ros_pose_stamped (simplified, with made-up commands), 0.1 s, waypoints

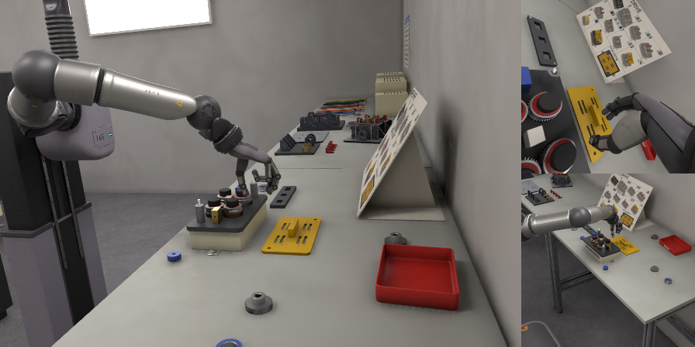R 588 -151 110, 0 0 -100, 90 43 0, 37, tips 12 14 105, 20 64 105, 6 64 105, -8 34 55. Base. Camera 845 -1004 380, -27 93 -25, 96 26 -8
pose: {position: {x: 0.5880, y: -0.1508, z: 0.1103}, orientation: {x: 0.532, y: 0.847, z: 0.001, w: 0.001}}
gripper: {position: 0.0370}
thumb: {thumb_x: 0.0125, thumb_y: 0.0144, thumb_z: 0.1046}
index: {index_x: 0.0196, index_y: 0.0639, index_z: 0.1054}
middle: {middle_x: 0.0056, middle_y: 0.0641, middle_z: 0.1055}
ring: {ring_x: -0.0083, ring_y: 0.0340, ring_z: 0.0554}
base: {forward: 0.0000, left: 0.0000, turn_left: 0.000}

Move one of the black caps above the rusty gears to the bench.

pose: {position: {x: 0.5374, y: -0.1608, z: 0.1116}, orientation: {x: 0.446, y: 0.895, z: 0.001, w: 0.000}}
gripper: {position: 0.0372}
thumb: {thumb_x: 0.0125, thumb_y: 0.0143, thumb_z: 0.1048}
index: {index_x: 0.0206, index_y: 0.0642, index_z: 0.1054}
middle: {middle_x: 0.0055, middle_y: 0.0650, middle_z: 0.1046}
ring: {ring_x: -0.0083, ring_y: 0.0340, ring_z: 0.0556}
base: {forward: 0.0002, left: 0.0002, turn_left: 0.000}
